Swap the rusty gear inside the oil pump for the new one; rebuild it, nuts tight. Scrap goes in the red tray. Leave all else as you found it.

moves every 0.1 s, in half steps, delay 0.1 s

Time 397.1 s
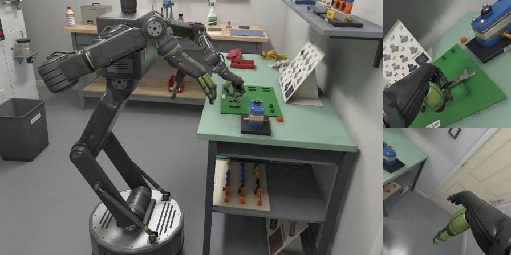C526 R501587476500600500599500487096t515488623i521606624m504606625r487607622l472604602e408569469 L557643627509600499401509512001t518466606i519443608m506457566r490460560l480462554e508579703

L505442556e468456545
L507430567
L507422575
L507422575
L508424569
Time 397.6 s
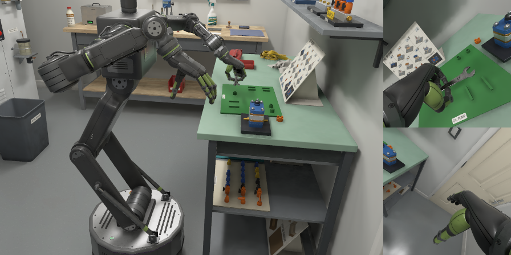C526 R501587476500600500599500487096t515488623i521606624m504606625r487607622l472604602e408569469 L560625644510600499401510512001t518466606i519443608m506457566r490460560l480462554e496568716

L507432565
L504448549
L503466531
L502484514
L499494506
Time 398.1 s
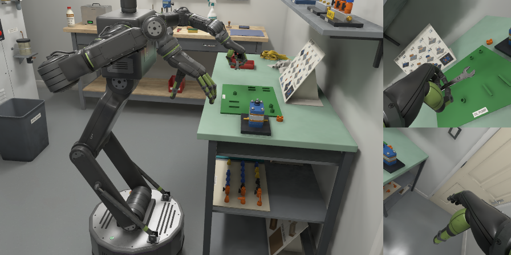C526 R501587476500600500599500487096t515488623i521606624m504606625r487607622l472604602e408569469 L561613655510600499401510512001t518466606i519443608m506457566r490460560l480462554e487564722

hold
hold
B500500499
B501498491
B502494477
B504490461
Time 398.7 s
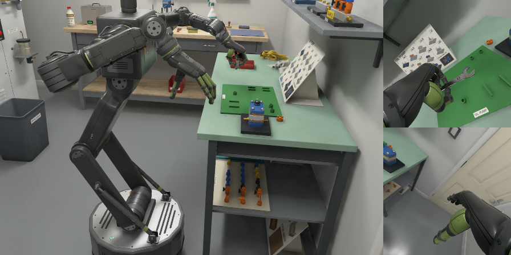C526 R499586475500600499599500485096t515488623i521606624m504606625r487607622l472604602e405569468 L562613653510600498401510514001t518466606i519443608m506457566r490460560l480462554e491564719

B505486448
B506484437
B506482432
B506482430
B506483433
